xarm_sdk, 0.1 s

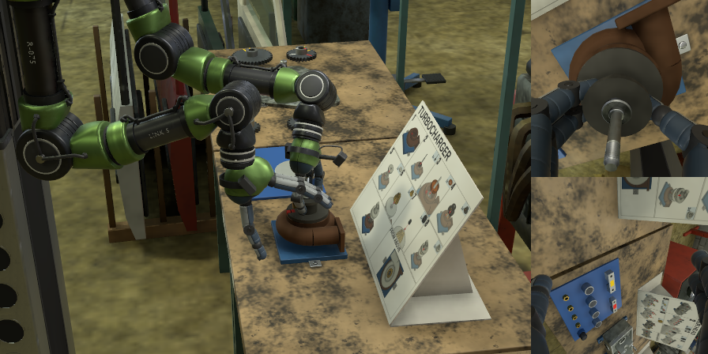R 484 -294 221, 65 -9 -76, 76 15 63, 126, tips 0 -75 146, 12 74 147, -12 74 147. L 514 -1 98, 2 5 -100, -36 -93 -5, 32, tips 0 25 144, 12 -25 146, -12 -23 146. Base. Camera 491 -1603 1028, -3 88 -48, 100 3 -2
right.set_servo_cartesian([483.9, -293.7, 220.6, 140.3, 9.8, 93.4])
right.set_gripper_position(850)
right.move_thumb(0.0, -74.9, 145.6)
right.move_index(11.5, 73.7, 146.7)
right.move_middle(-11.5, 73.7, 146.7)
left.set_servo_cartesian([513.8, -1.4, 98.2, -177.0, -0.3, -21.1])
left.set_gripper_position(213)
left.move_thumb(0.0, 24.9, 144.2)
left.move_index(11.5, -24.7, 146.0)
left.move_middle(-11.5, -22.9, 146.1)
base.move(0.0, 0.0, 0.0)

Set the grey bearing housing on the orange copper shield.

right.set_servo_cartesian([483.5, -293.6, 220.9, 140.2, 9.8, 93.4])
right.move_index(11.5, 73.6, 146.8)
right.move_middle(-11.5, 73.6, 146.8)
left.set_servo_cartesian([513.1, -0.8, 95.5, -177.0, -0.4, -21.1])
left.set_gripper_position(118)
left.move_thumb(0.0, 19.9, 143.3)
left.move_index(11.5, -19.6, 145.0)
left.move_middle(-11.5, -17.9, 145.1)
base.move(-0.1, 0.0, 0.0)
